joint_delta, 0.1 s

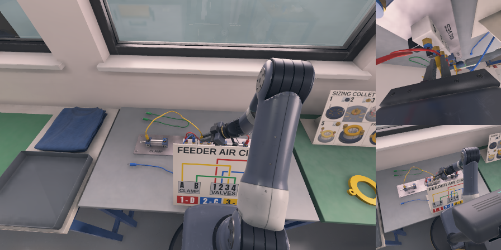R joints 8 53 99 70 51 -144, 492 106 91, 15 71 -69, -98 21 0, 14. Torso joints 581. Base. Camera 17 158 781, 63 4 -78, 6 -100 0

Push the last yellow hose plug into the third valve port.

R499507498504498495487 B500500500
